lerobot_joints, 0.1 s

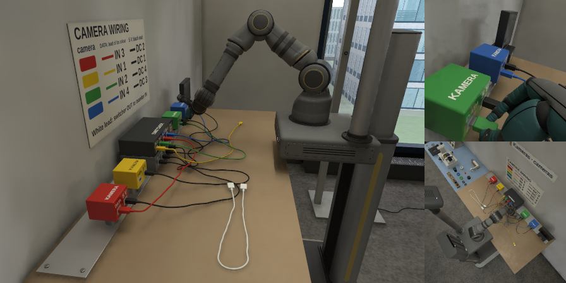R joints 18 46 27 108 80 -57 3, 552 -77 68, 55 -5 -84, -4 -100 4, 3, tips 11 28 104, 13 50 106, 6 38 53. Torso joints 593. Base. Camera 272 1054 495, 13 -90 -41, -99 -14 1
{"j1.pos": 18.1, "j2.pos": 46.3, "j3.pos": 27.1, "j4.pos": 107.6, "j5.pos": 79.7, "j6.pos": -57.4, "j7.pos": 3.3, "grip.pos": 4, "thumb_x.pos": 11.0, "thumb_y.pos": 28.3, "thumb_z.pos": 103.9, "index_x.pos": 13.2, "index_y.pos": 50.5, "index_z.pos": 105.6, "middle_x.pos": 5.7, "middle_y.pos": 37.5, "middle_z.pos": 52.5, "t1.pos": 592.9, "forward.pos": 0.0, "left.pos": 0.0, "turn_left.pos": 0.0}

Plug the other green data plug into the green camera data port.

{"j1.pos": 17.4, "j2.pos": 47.8, "j3.pos": 27.1, "j4.pos": 104.8, "j5.pos": 80.2, "j6.pos": -57.6, "j7.pos": 2.1, "grip.pos": 0, "thumb_x.pos": 17.3, "thumb_y.pos": 53.8, "thumb_z.pos": 93.1, "index_x.pos": 19.0, "index_y.pos": 23.3, "index_z.pos": 92.5, "middle_x.pos": 5.7, "middle_y.pos": 37.0, "middle_z.pos": 52.9, "t1.pos": 592.8, "forward.pos": 0.0, "left.pos": 0.0, "turn_left.pos": 0.0}
